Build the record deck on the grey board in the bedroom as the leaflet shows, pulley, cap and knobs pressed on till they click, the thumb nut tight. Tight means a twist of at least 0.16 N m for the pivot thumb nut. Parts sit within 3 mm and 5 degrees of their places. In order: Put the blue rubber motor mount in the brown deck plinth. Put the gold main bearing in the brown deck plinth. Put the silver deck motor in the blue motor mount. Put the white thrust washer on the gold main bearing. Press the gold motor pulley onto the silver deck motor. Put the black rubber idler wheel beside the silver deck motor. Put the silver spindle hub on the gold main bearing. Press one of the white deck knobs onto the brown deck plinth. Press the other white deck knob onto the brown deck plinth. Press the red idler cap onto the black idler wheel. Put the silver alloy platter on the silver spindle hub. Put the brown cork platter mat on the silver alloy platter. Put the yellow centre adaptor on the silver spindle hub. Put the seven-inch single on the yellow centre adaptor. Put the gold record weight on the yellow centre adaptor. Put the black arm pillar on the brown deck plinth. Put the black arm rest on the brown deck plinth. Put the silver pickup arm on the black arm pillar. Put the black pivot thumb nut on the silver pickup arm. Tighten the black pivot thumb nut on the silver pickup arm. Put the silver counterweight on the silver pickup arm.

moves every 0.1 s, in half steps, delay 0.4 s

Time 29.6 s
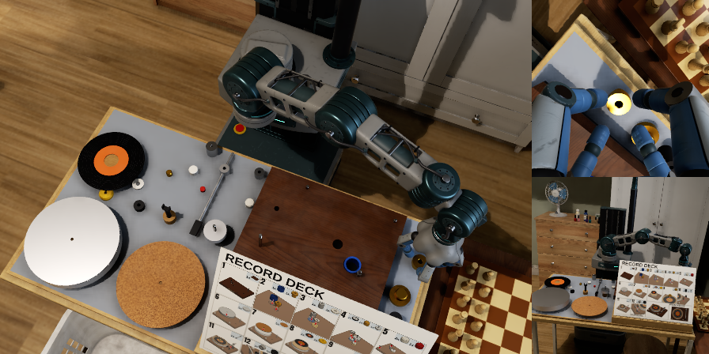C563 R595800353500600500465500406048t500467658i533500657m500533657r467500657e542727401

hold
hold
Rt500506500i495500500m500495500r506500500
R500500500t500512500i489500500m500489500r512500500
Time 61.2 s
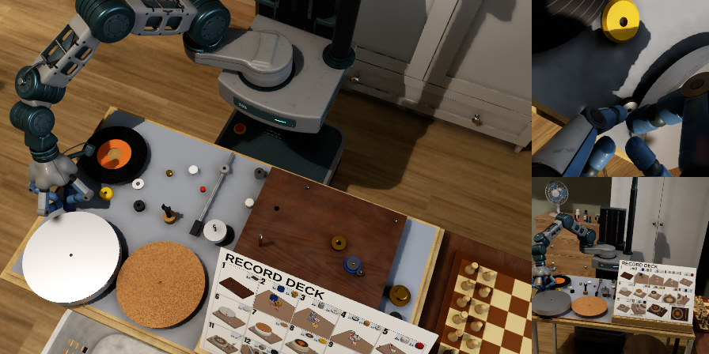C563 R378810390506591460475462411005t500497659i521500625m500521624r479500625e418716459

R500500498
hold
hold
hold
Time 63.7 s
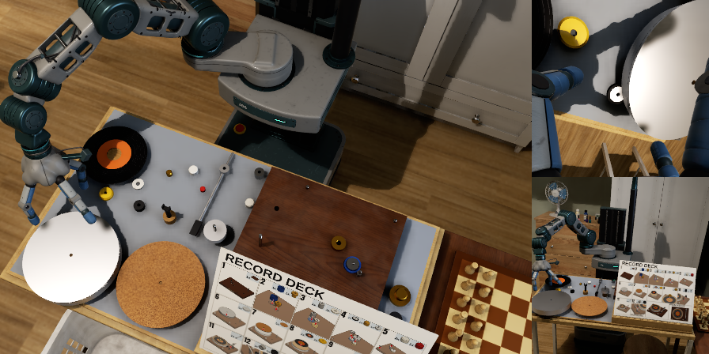C563 R379800389504595468435478427119t500432658i624500639m500570658r376500638e422709456

R499506496512538488500t500512500m500489500
R497514493510532489500t500512499m500488499e494516485
R499522494505524493500t500513499m500487499
R499530496t500513500m500487500
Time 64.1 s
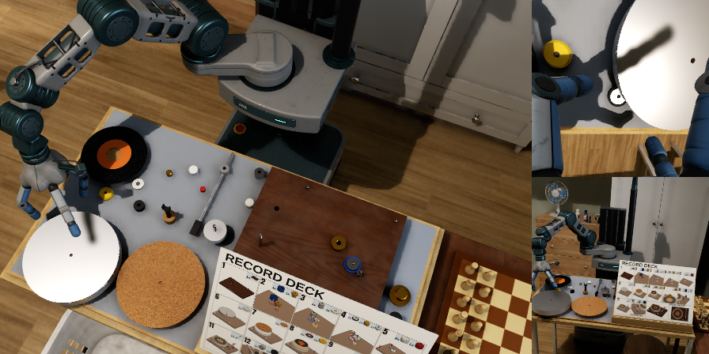C563 R379800388506596474414492450094t500446658i624500639m500559658r376500638e422709451

R499532496t500504500m500488500
R501524496t500504500m500489500
R500512498t500507498m500491497r501500501
R502504500500500500500t500503500m500497500r499500500
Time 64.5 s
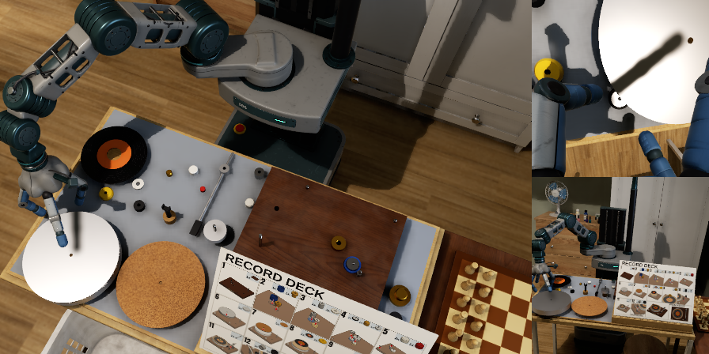C563 R378803387507597479405500468069t500459657i624500639m500547658r376500638e421712447

Rt500508498i499500501m500487496r502500502
R500500500t500498501i500500499m500500501r499500500
Rt500506498i499500501m500491497r502500502
R500504498t500494501i501500499m500507502r499500499
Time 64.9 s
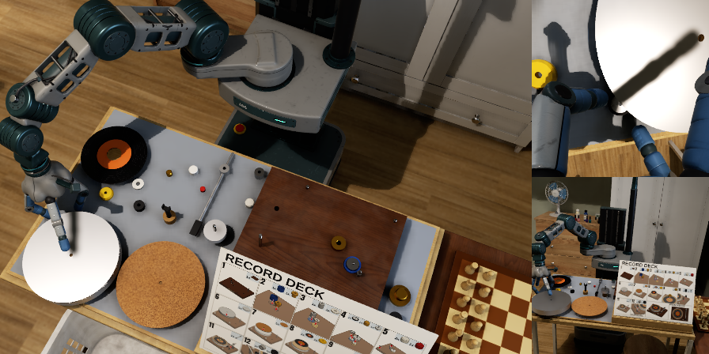C563 R378808386507597478405500469045t500469657i624500639m500533657r376500638e420714446

R504514499498500500500t500495501
R504522499r499500499
R504524499498500500500
R503520496
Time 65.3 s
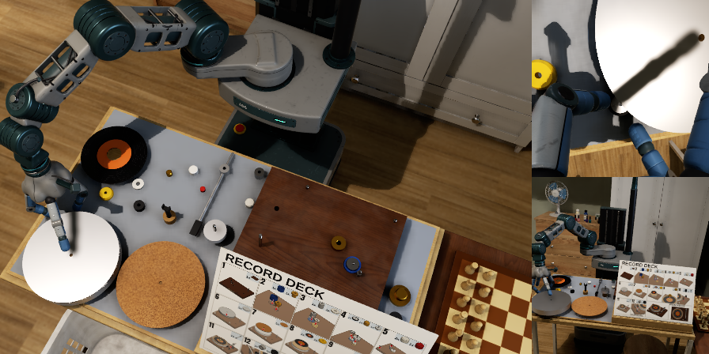C563 R378808386507597479405500469036t500472656i623500639m500527655r377500639e420714446

R501516496
R501510496
hold
R500506498
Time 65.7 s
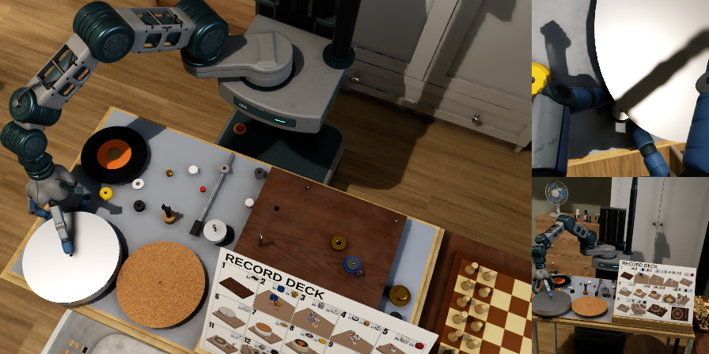C563 R379812386508597477405500469048t500466657i624500638m500533657r376500638e419716445

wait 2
Rt500510500m500490500
Rt500512500m500489500
Rt500512500m500489500
Rt500505498i499500501m500496498r501500501
R496508497t500507497i496500504m500493497r505500505
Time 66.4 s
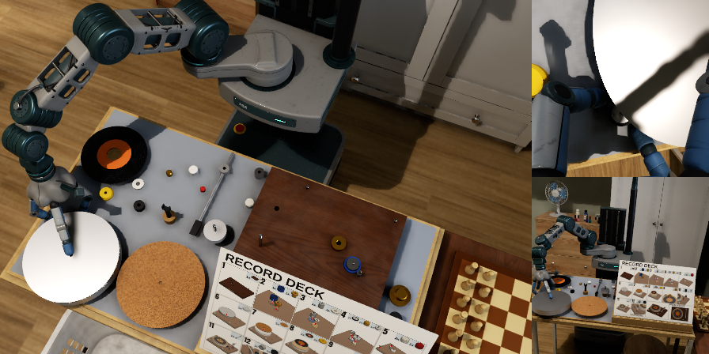C563 R379813386508597477405500469048t500466657i624500638m500533657r376500638e419716445

Rt500508497i493500506m500493497r507500506
Ri493500506
R496504499i493500505m500496499r506500505
R496502501i493500505r507500505
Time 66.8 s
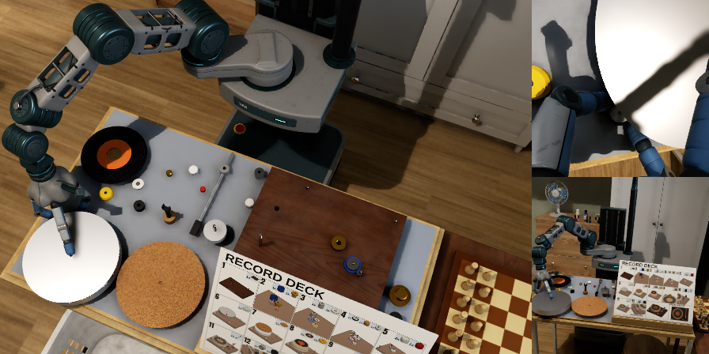C563 R380813386508597477405501469032t500473658i624500638m500523657r376500638e419716445

R495502505i493500505r507500505
R494502511i493500505m500496499r506500505
R493504517i493500505m500497499r507500505
R495504521i493500505r507500505
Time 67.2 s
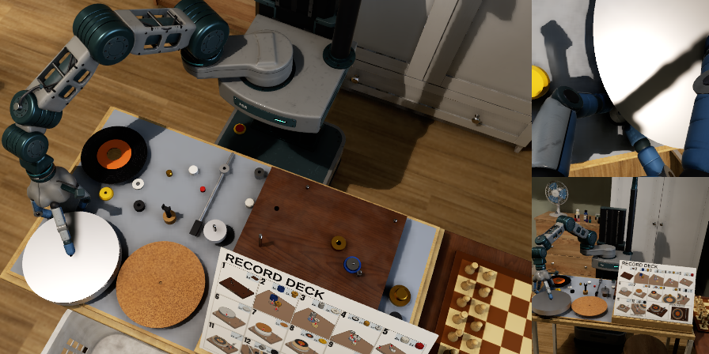C563 R380813385508597477405501469026t500476657i618500643m500520656r381500643e419717445

R494506523i493500505m500498500r503500502
R496508526t500501500i493500505r502500501
R500500500500500500500i493500505m500499500r502500501
Rt500501500m500499500
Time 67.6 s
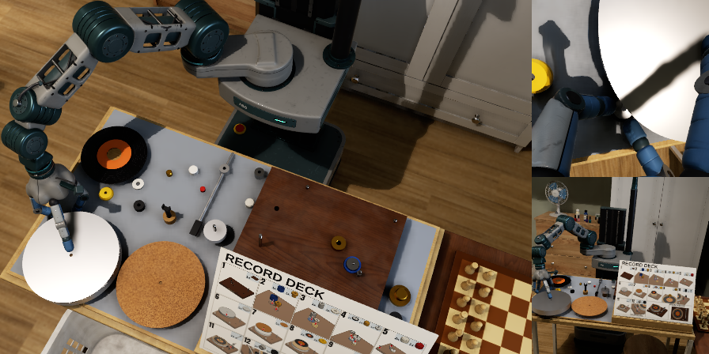C563 R379813387508597477405500469019t500480656i616500645m500517655r388500648e418716446

Rt500501500i493500505r503500502
R500504500t500501500i493500504r504500502
Rt500501500i494500504m500499500
Rt500497502i501500500m500506503r496500497
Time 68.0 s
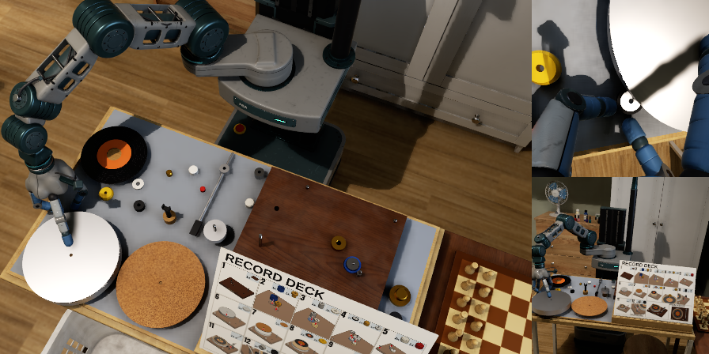C563 R378812389507597477405499469016t500481656i613500647m500516655r391500650e418715448

R499506508i514500489r481500485
R499508520i515500487r479500483
R498508528502500498500i513500488r484500487
R495506530502500498500i504500496m500501500r494500495
R493506531t500499500i499500501r500500501
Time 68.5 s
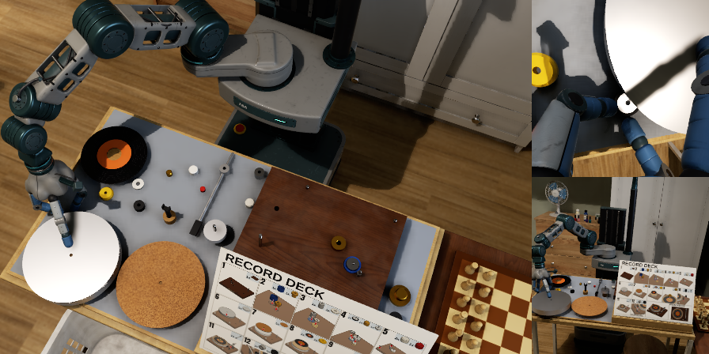C563 R378812389507597476405499469015t500482656i613500647m500516655r393500651e418715448

R493506533
R493506533r502500502
R495508530t500498501m500502501
R497508522r501500501
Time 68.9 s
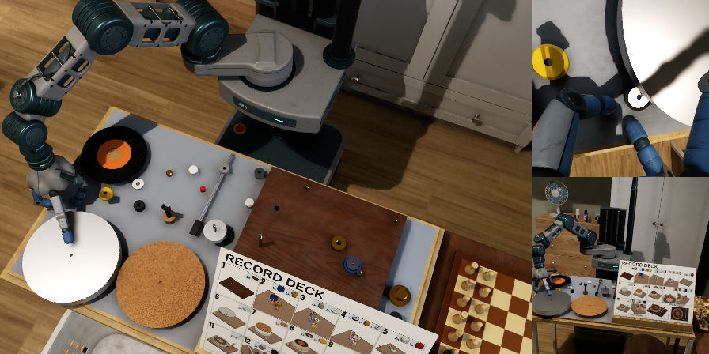C563 R378813393508597477405500469022t500479657i627500635m500521657r373500635e418714450

R498508514m500503501
hold
Rt500497501
Rt500495501m500505501
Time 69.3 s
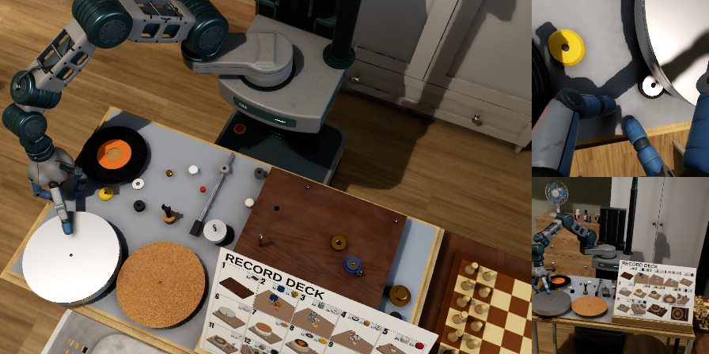C563 R376814398508597477405500469022t500480657i625500638m500520657r375500637e418713453

R499504506t500482501m500517501
R500496502502498500500t500480501m500520501
R504494488t500480501m500521501
R507494469t500492500m500511500
R510498459t500503500m500499500
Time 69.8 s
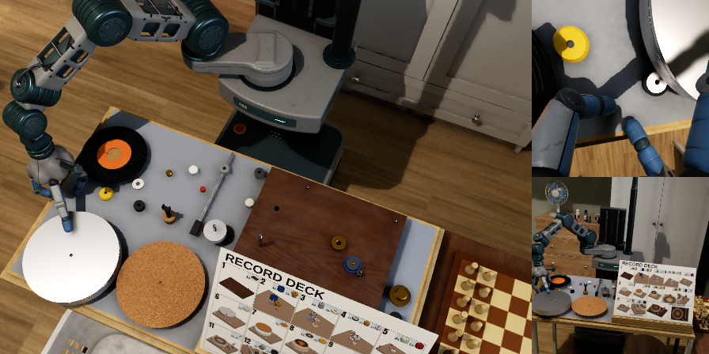C563 R376814400508597477405500469023t500479657i624500638m500521657r376500638e417713454

R510500459t500507500m500494500
R510500461m500493500
R509500465t500503500
R509502471
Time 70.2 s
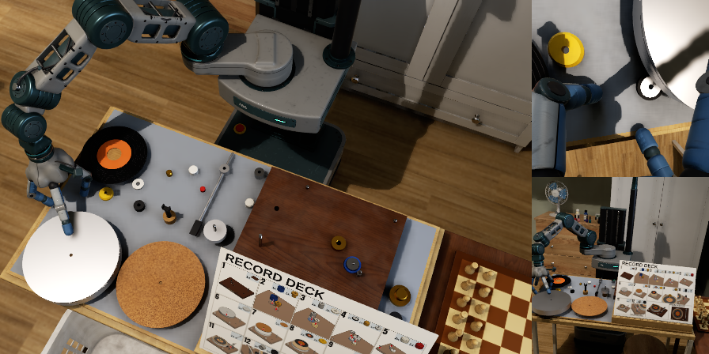C563 R377813396508597478405500468064t500458658i624500638m500541658r376500638e418713452

R505504481t500501500
R504504484
R502502488
R502500490
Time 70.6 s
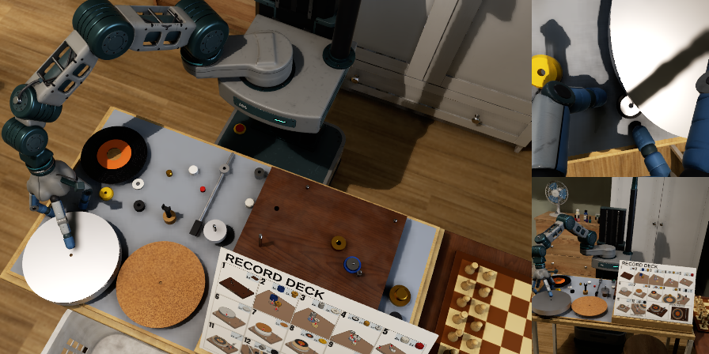C563 R379813388508597478405500468050t500465658i624500638m500535658r376500638e419715447

R502500490
R502500490
R502500490
R502500488
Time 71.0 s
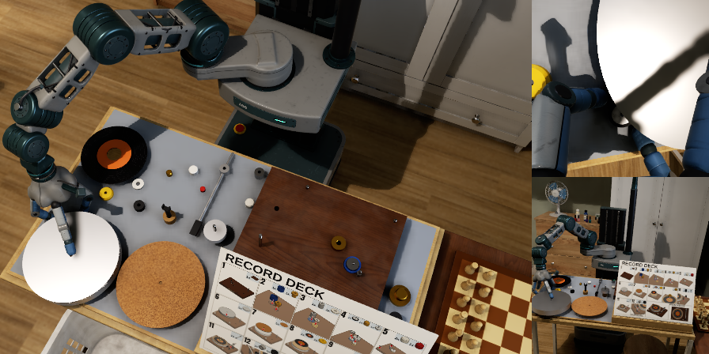C563 R380813385508597478405500468049t500466658i624500638m500534657r376500638e419716444

R502500486
R502500488500498500500
hold
hold
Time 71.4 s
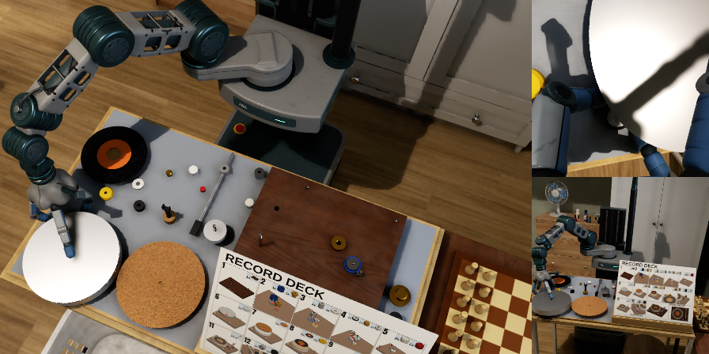C563 R380813384508597478405500468049t500466658i624500638m500534657r376500638e419716443

Rt500502500m500499500
Rt500511500m500489500
Rt500504499i499500501m500495499r501500501
Rt500507497i496500504m500489496r504500504
Rt500507497i493500506m500488496r507500506
Rt500505499i493500506m500493498
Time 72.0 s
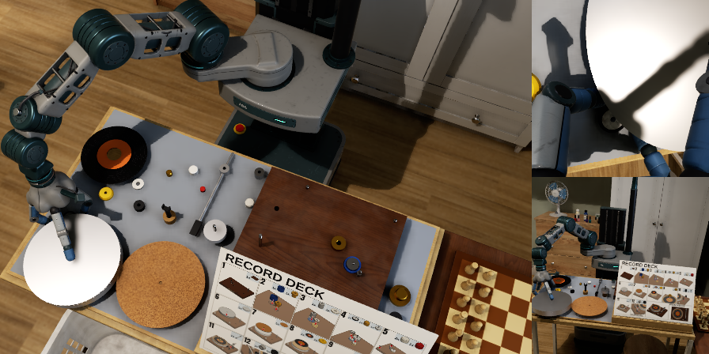C563 R380813382508597478405500468049t500466658i624500638m500534658r376500638e419717442

Rt500503500i493500506m500495499r507500506
R500500500t500501500i493500505
Ri493500505m500497500r507500506
Rt500502500i493500505
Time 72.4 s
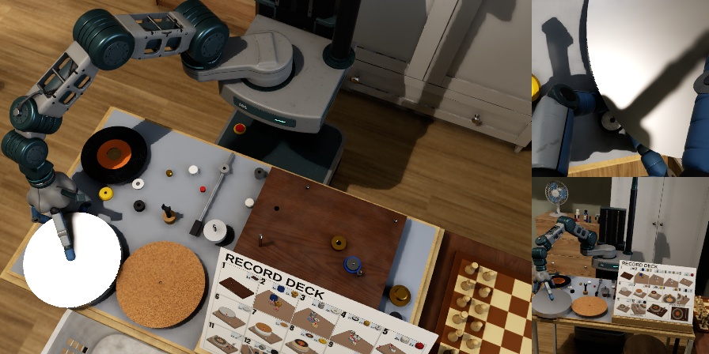C563 R380813382508597478405500467031t500475656i621500641m500525655r376500639e419717442

Ri493500505
Rt500502500i493500505m500497499r507500506
Rt500503499m500496498r508500506
R502504498i493500505
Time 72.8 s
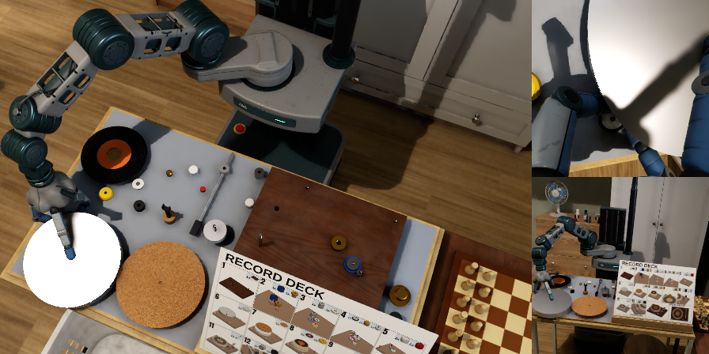C563 R380813382508597478406500467024t500478655i617500644m500521655r378500640e419717442

R505506497m500497499
R505506497500502500500t500501500r507500505
Rm500498500
Rr507500505
Rt500495503i505500495m500507504r497500497
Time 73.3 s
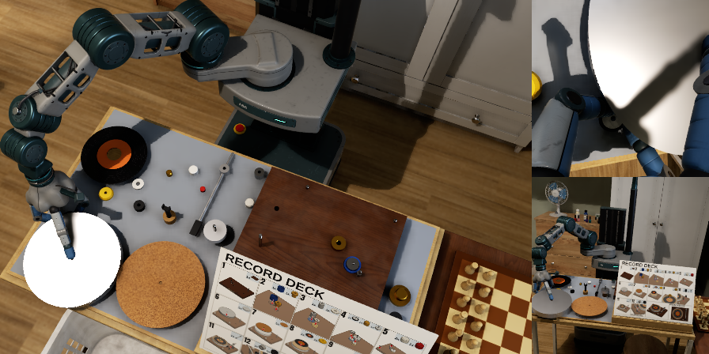C563 R380813382508597478406500467018t500481655i617500644m500518654r379500641e419717442

Rt500494503i506500495m500509504r496500497
R504506503t500493503i509500492m500510504r496500497
R501506508t500492504i506500495
R498504516
R495504519r501500501
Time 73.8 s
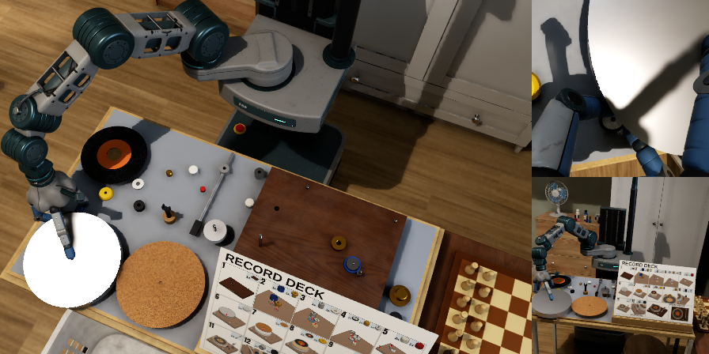C563 R380813382508597477406500467017t500482655i617500644m500517655r379500640e419717442

R493504521t500498501i499500501
R491504519t500498500i499500501r501500501
R491504517t500499500m500499500
Rm500498500
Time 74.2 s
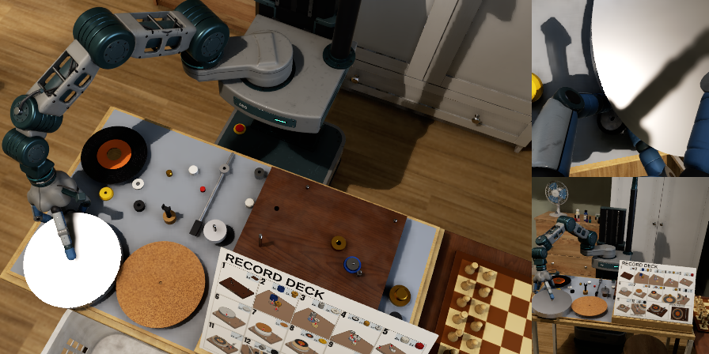C563 R380813382508597477406500467031t500475658i624500638m500525658r375500637e419716442

R499504506t500501500
Rt500501499m500498499
Rt500502499m500497499
R497502506
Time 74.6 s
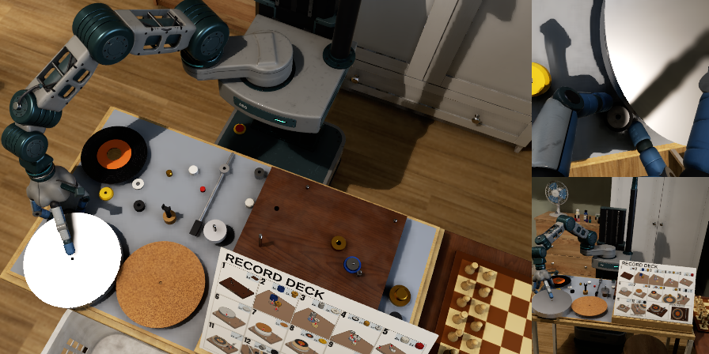C563 R379813386508597477405500467033t500474659i624500638m500526659r375500638e419716444

R497500508t500502499m500496499
R496500512t500502499
R496500514t500503499m500496499
R496502516
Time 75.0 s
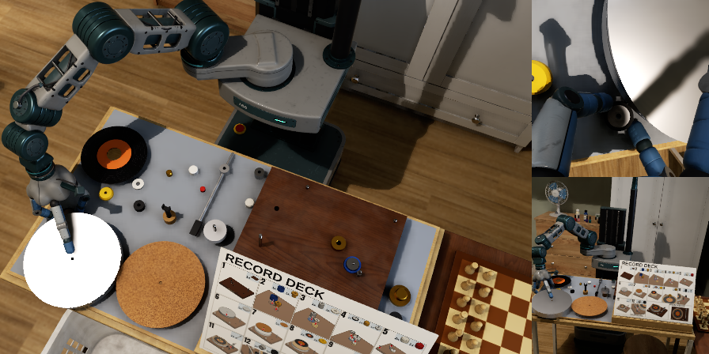C563 R379813386508597477405500468032t500475658i624500638m500526658r376500638e419715445

R498502516m500496498
R499502518t500503499
R500500516m500495498
R500500510
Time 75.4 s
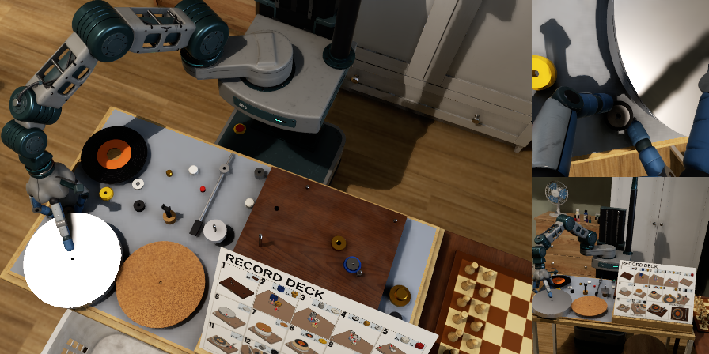C563 R379813388508597478405500468030t500475658i624500638m500525658r376500638e419715446

hold
Rm500495498
R500502502t500503500m500494498
hold
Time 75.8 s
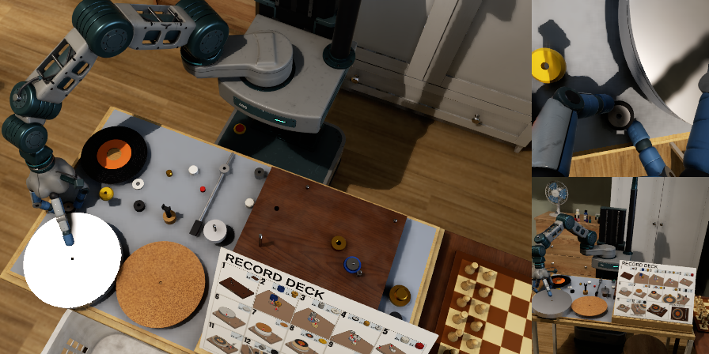C563 R378813391508597478405500468030t500476657i624500638m500525658r376500638e418714448

R499500506
R496500512
R497502518t500502499m500493498
R497502520
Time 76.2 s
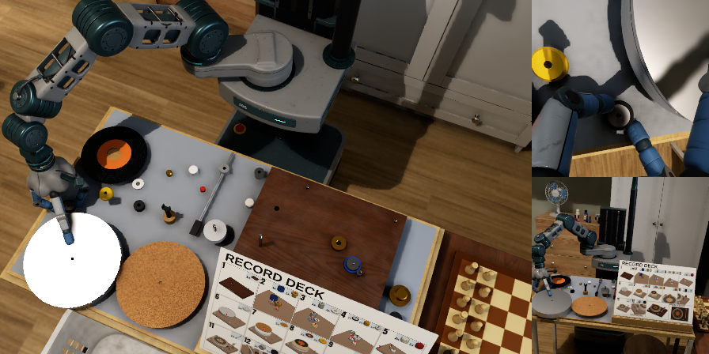C563 R378813392508597478405500468029t500477657i624500638m500524658r376500638e418714448

R499504520t500501499
R499504518m500494498
R499504520m500495498
R497502520t500497500m500498498
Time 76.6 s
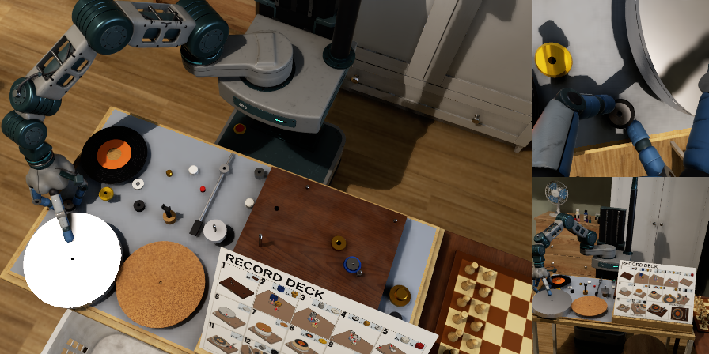C563 R378813393508597478405500468027t500478658i624500638m500524658r376500638e418713450

R498502514t500494500m500500498
Rm500505500
Rm500507501
Rt500496501m500508502
